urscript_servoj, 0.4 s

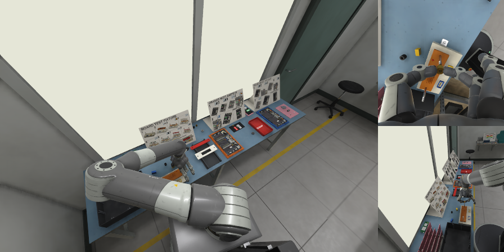R joints -67 82 -56 126 85 68 68, 432 74 118, -1 -1 -100, -84 -55 2, 12, tips 0 -21 157, 30 95 176, 0 15 160, -30 95 176. Torso joints 994. Base. Camera 14 134 1060, 62 -19 -76, -29 -96 0
servoj([-1.1637, 1.4245, -0.9745, 2.1964, 1.4764, 1.1823, 1.1874])
rq_move(235)
set_thumb([0.000, -0.021, 0.157])
set_index([0.030, 0.095, 0.176])
set_middle([0.000, 0.015, 0.160])
set_ring([-0.030, 0.095, 0.176])
set_torso([0.994])
set_base([0.000, 0.000, 0.0000])

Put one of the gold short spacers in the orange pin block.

servoj([-1.1534, 1.4440, -0.9590, 2.1827, 1.4990, 1.1774, 1.1802])
rq_move(255)
set_thumb([0.000, -0.016, 0.155])
set_index([0.030, 0.094, 0.176])
set_middle([0.000, 0.006, 0.155])
